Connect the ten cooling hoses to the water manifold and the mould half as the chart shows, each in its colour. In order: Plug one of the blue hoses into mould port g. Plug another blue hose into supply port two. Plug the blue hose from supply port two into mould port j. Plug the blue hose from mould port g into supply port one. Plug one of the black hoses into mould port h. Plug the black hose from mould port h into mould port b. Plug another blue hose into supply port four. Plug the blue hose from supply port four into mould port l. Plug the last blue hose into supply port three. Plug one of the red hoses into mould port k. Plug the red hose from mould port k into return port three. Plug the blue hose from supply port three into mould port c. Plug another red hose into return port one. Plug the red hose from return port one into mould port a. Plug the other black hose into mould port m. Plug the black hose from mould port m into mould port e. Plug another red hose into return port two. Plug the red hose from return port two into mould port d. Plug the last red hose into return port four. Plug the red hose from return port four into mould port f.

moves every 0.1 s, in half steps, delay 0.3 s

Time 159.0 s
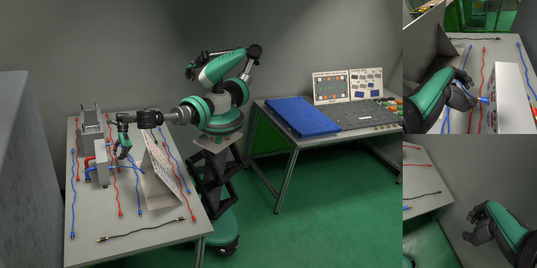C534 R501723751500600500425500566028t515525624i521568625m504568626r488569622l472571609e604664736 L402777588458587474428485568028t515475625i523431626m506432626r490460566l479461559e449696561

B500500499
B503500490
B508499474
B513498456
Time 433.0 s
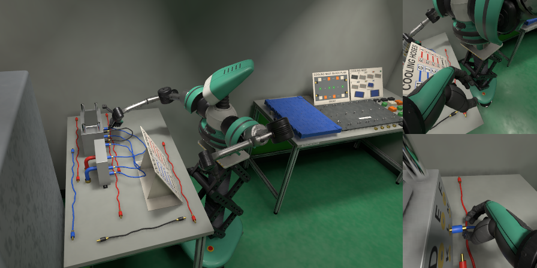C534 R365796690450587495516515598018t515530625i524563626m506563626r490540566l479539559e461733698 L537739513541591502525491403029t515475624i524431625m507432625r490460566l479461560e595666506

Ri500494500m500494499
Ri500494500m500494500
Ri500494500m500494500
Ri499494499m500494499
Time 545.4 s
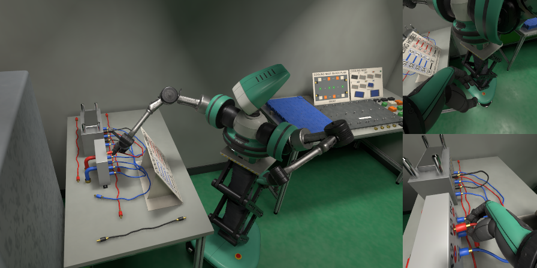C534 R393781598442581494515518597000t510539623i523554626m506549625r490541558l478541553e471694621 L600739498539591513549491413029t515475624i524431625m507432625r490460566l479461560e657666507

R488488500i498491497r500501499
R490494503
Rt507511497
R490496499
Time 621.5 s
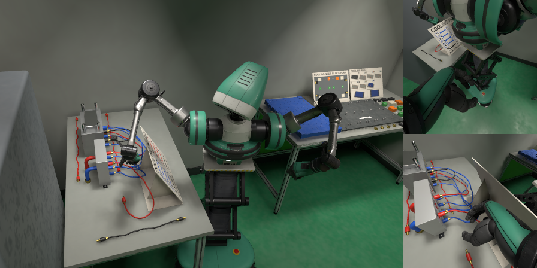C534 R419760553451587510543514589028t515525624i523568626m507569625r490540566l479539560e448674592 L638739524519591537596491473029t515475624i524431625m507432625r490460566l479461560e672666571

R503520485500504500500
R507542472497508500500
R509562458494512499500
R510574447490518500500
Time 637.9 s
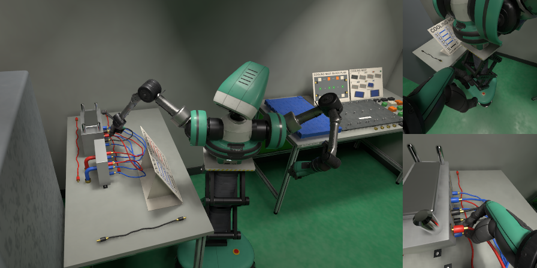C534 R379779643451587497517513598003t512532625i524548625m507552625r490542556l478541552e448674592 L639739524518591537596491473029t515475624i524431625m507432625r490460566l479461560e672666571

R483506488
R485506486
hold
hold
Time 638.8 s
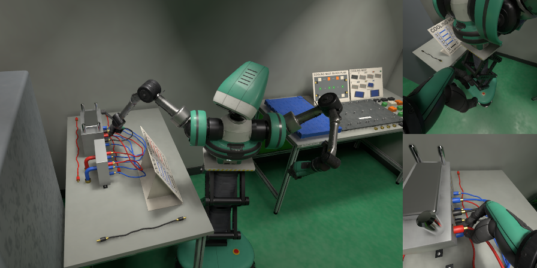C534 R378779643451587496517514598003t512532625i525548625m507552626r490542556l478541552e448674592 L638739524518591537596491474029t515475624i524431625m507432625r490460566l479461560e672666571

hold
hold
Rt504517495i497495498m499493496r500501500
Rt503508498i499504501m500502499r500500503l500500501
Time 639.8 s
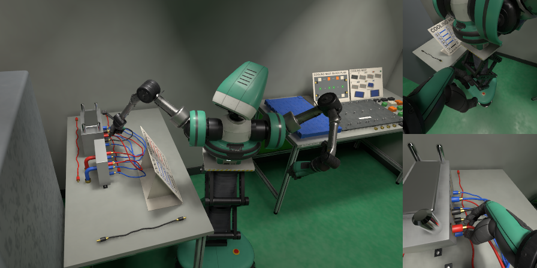C534 R379780643451587496516514598020t515528624i524562626m507565625r490540563l478539556e448673591 L638739523519591537596491474029t515475624i524431625m507432625r490460566l479461560e672666571

R504488502m500499500r500500502l501500502
R512466503
R516440505
R514418505e546448500
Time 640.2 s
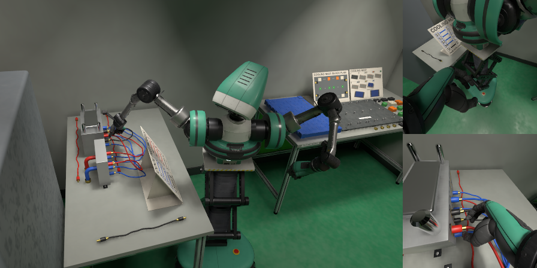C534 R379780643451587496516514598028t515525624i524568625m506569625r490540565l479540559e449673591 L638739524519591537596491474029t515475624i524431625m507432625r490460566l479461560e672666571

R508406501e546446490
R501402492e541450474
R492412473496496498500e527460449
R482434446495490496500e513474428
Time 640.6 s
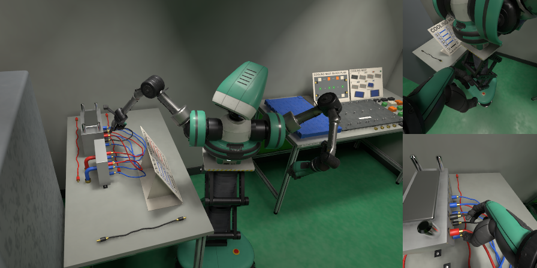C534 R382767644451587496516514598028t515525624i524568625m506568625r490540566l479540560e457663591 L638739524519591537596491473029t515475624i524431625m507432625r490460566l479461560e672666571

R475458424496486495500e506486428
R473482412496482495500e502494443
R474496409494482495500e501498459
R473500408494482495500e500498467
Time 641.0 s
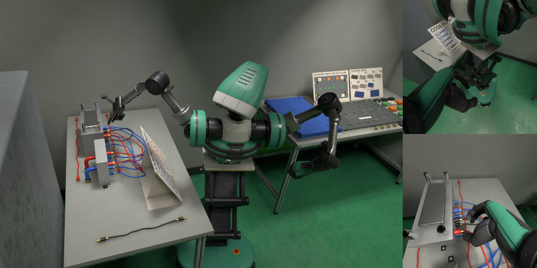C534 R380750636452587492512515598028t515525624i524568625m506568625r490540566l479540560e460657578 L638739524519591537596491473029t515475624i524431625m507432625r490460566l479461560e672666571

R473498408495482494500e501500472
R473500408495482494500e501500479
R473500408495482494500e501502484
R471498406494482495500
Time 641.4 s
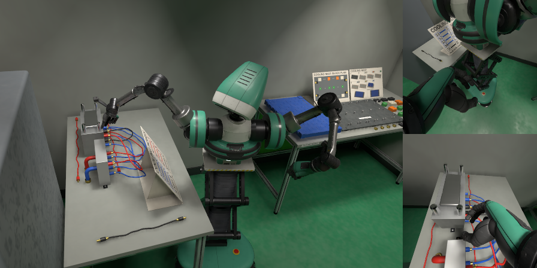C534 R374749617457589484501518598028t515525624i524568625m506568625r490540566l479540560e460657570 L638739524519591537596491474029t515475624i524431625m507432625r490460566l479461560e672666571

R471500406495482494500
R473500408496482495500
R473500408496480495500
R471500406495480494500
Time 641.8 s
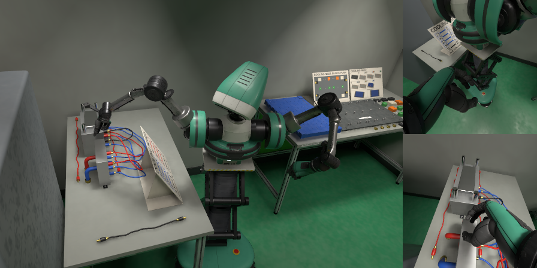C534 R369749597463590476489522597028t515525624i524568625m506568625r490540566l479540560e460657567 L638739523519591537596491474029t515475624i524431625m507432625r490460566l479461560e672666571

R471500406495482494500
R471500406495482494500
R474500417498484494500
R480500435498488497500
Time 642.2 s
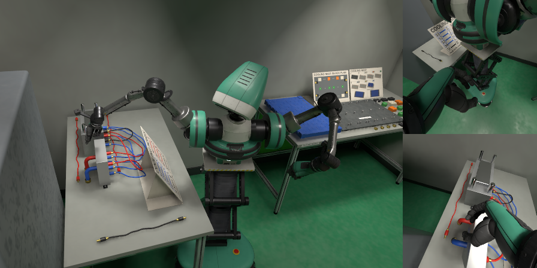C534 R362749575472591469476525594028t515525624i524568625m506568625r490540566l479540560e457660565 L638739524519591537596491474029t515475624i524431625m507432625r490460566l479461560e672666571

R487500460498492497500
R495500484
hold
R501498502
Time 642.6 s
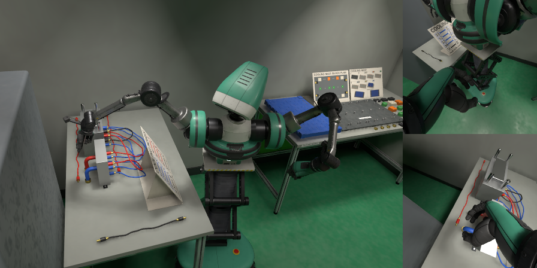C534 R358749562477591465469527591028t515525624i524568625m506568625r490540566l479540560e454663563 L638739523519591537596491474029t515475624i524431625m507432625r490460566l479461560e672666571

hold
hold
hold
B499505500
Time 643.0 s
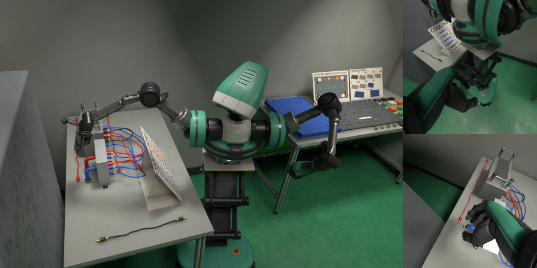C534 R358749561478591465468528591028t515525624i524568625m506568625r490540566l479540560e454663563 L638739524519591537596491474029t515475624i524431625m507432625r490460566l479461560e672666571

B496515500
B493526500
B490535500
B489541501
B488545501
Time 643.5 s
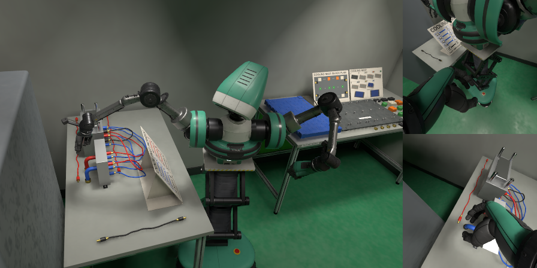C534 R360751562479591465468528591028t515525624i524568625m506568625r490540566l479540560e459663565 L640739524519591537596490473029t515475624i524431625m507432625r490460566l479461560e677666572

B488546500
B488545500
B489540501
B491532501
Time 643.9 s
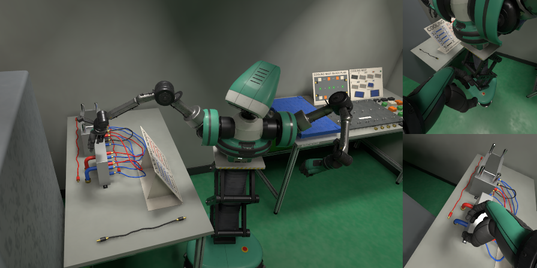C534 R379749568478591464468528591028t515525624i524568625m506568625r490540566l479540560e477663571 L659739531518591537596491474029t515475624i524431625m507432625r490460566l479461560e695666579

B493522500
B497512500
B501505500
B506503500
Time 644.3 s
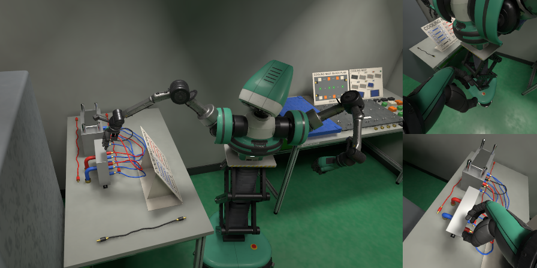C534 R394748573478591464468528591028t515525624i524568625m506568625r490540566l479540560e490663575 L674739536518591537596491474029t515475624i524431625m507432625r490460566l479461560e708666583

B511506500
B517509500
B523512500
B528515500
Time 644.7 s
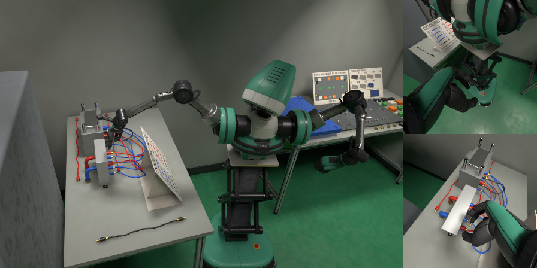C534 R395750572479591464468528591028t515525624i524568625m506568625r490540566l479540560e493663573 L675739535519591536596491474029t515475624i524431625m507432625r490460566l479461560e710666581

B532518500
B536519500
B541521500
B544523500
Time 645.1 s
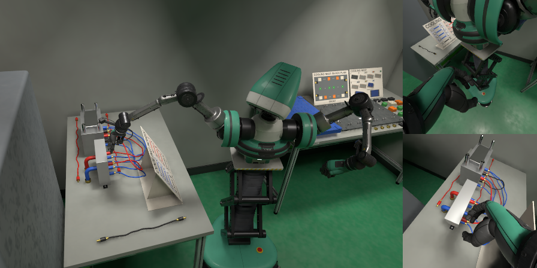C534 R402749562478591464468528591028t515525624i524568625m506568625r490540566l479540560e499663563 L682739526519591537596491474029t515475624i524431625m507432625r490460566l479461560e717666571

B546525500
B548526500
B550527500
B550527500
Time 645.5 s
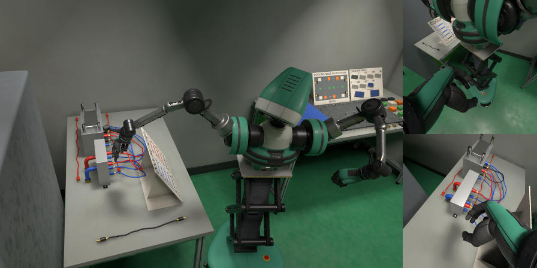C534 R412749546478591464468528591028t515525624i524568625m506568625r490540566l479540560e510663546 L692739509519591537596491474029t515475624i524431625m507432625r490460566l479461560e727666554

B549527500
B549526500
B548526500
B545525500
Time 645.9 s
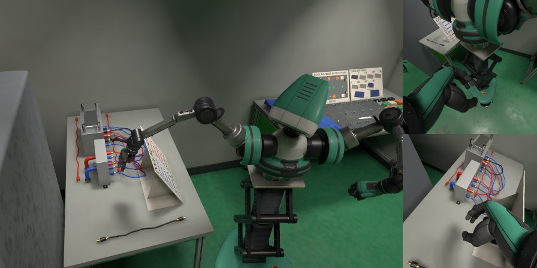C534 R425749526478591464468528591028t515525624i524568625m506568625r490540566l479540560e522663526 L704739489519591537596491474029t515475624i524431625m507432625r490460566l479461560e740666534

B542523500
B539521500
B536519500
B531517500
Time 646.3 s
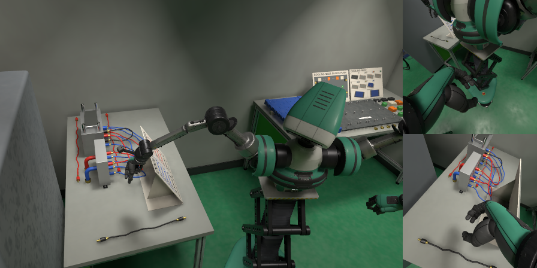C534 R436749507478591465468528591028t515525624i524568625m506568625r490540566l479540560e533663508 L716739470518591537596491474029t515475624i524431625m507432625r490460566l479461560e751666516

B526514500
B521511500
B516508500
B510505500
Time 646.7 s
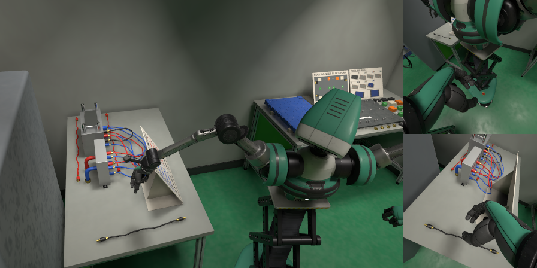C534 R445749493478591465468528591028t515525624i524568625m506568625r490540566l479540560e541663495 L725739457518591537596491474029t515475624i524431625m507432625r490460566l479461560e759666503

hold
B503493500
B505480500
B509465500
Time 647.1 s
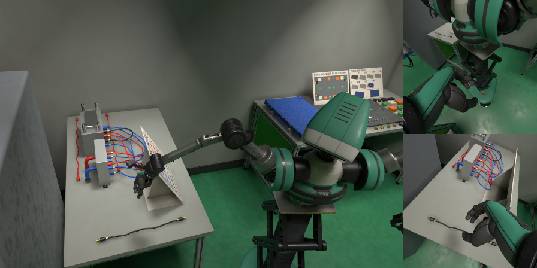C534 R448749488478591465468527591028t515525624i524568625m506568625r490540566l479540560e544663491 L728739451518591537596491474029t515475624i524431625m507432625r490460566l479461560e762666499

B512454500
B515447500
B515446500
B514449500
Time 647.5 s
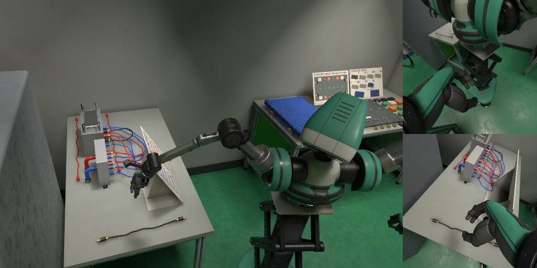C534 R440748486478591464468528590028t515525624i524568625m506568625r490540566l479540560e532663487 L720739449518591536596492474029t515475624i524431625m507432625r490460566l479461560e750666495

B512456500
B509468500
B505482500
hold
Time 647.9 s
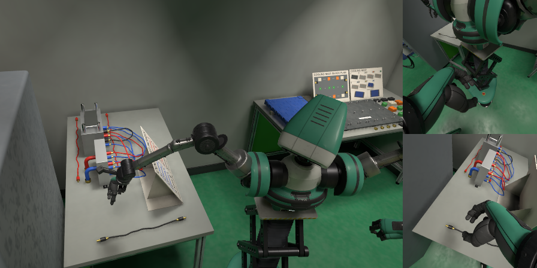C534 R416750477479591465468528591028t515525624i524568625m506568625r490540566l479540560e511663480 L696739441519591537596491474029t515475624i524431625m507432625r490460566l479461560e729666488

hold
hold
hold
hold
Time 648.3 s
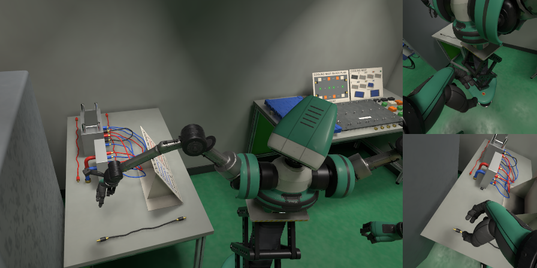C534 R410750475479591465468528591028t515525624i524568625m506568625r490540566l479540560e507663478 L690739438519591537596491474029t515475624i524431625m507432625r490460566l479461560e725666486

hold
hold
hold
R504500502
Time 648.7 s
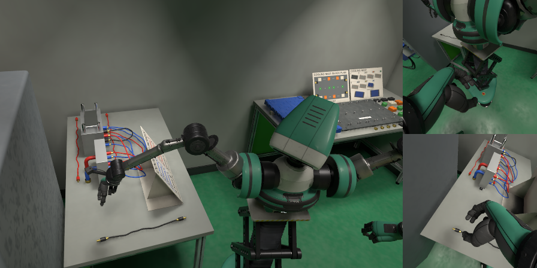C534 R411749475478591464468528591028t515525624i524568625m506568625r490540566l479540560e507663478 L691739439519591537596491474029t515475624i524431625m507432625r490460566l479461560e725666486

R502524503
R499554506
R499582508
R501598512
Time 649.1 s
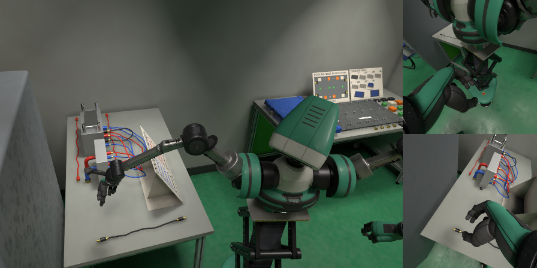C534 R411749475478591464468528591028t515525624i524568625m506568625r490540566l479540560e506664478 L691739439518591537596491474029t515475624i524431625m507432625r490460566l479461560e725666486

R504606512
R504606512
R504604512
R504600512501502502500
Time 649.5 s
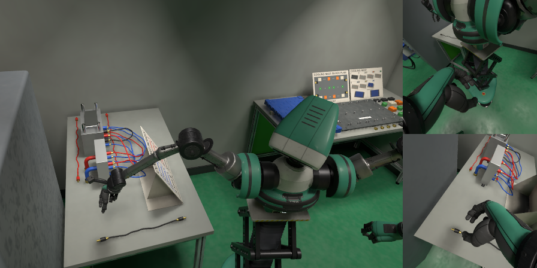C534 R411767477479591464468528591028t515525624i524568625m506568625r490540566l479540560e500672476 L691739439519591537596491474029t515475624i524431625m507432625r490460566l479461560e725666486

R503584510
R502562509
R501532504
hold
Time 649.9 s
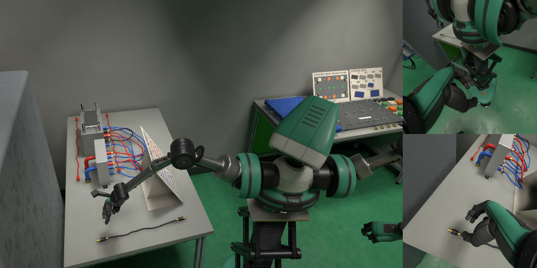C534 R412790480478591465469528591028t515525624i524568625m506568625r490540566l479540560e494683474 L691739439519591537596491474029t515475624i524431625m507432625r490460566l479461560e725666486

hold
hold
hold
hold
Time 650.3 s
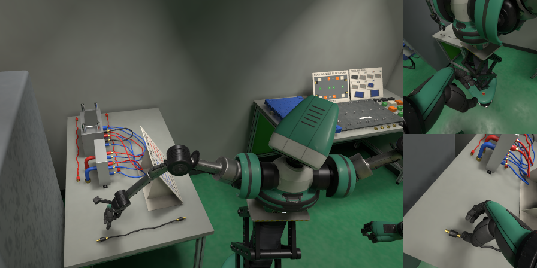C534 R412794480478591465469527591028t515525624i524568625m506568625r490540566l479540560e493686474 L691739439519591537596491474029t515475624i524431625m507432625r490460566l479461560e725666486

hold
R499498498
hold
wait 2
R497504490508498504500
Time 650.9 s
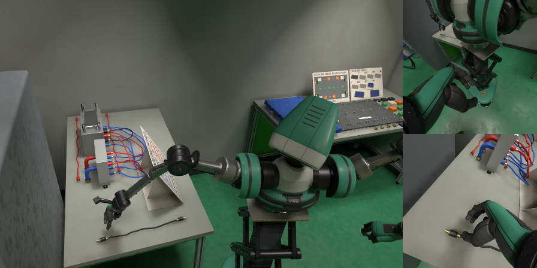C534 R412794480478591465469527591028t515525624i524568625m506568625r490540566l479540560e493686474 L691739439519591537596491474029t515475624i524431625m507432625r490460566l479461560e725666486

R494510479518498507500
R490514467528496511500
R488520461532496513500e515552411
R489528458532496513500e516564418
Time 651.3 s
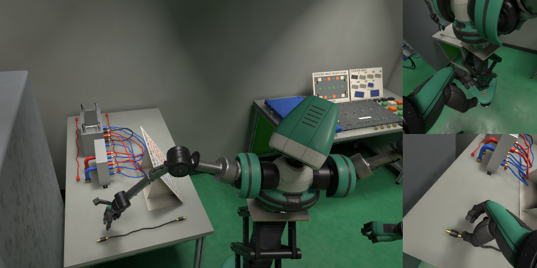C534 R411796478475593472467519592028t515525624i524568625m506568625r490540566l479540560e493688469 L691739439519591537596491474029t515475624i524431625m507432625r490460566l479461560e725666486

R491536464530496513500e512564443
R496540481519498508500e502552476
R498538494508500504500e492536503
R498528501e489520516
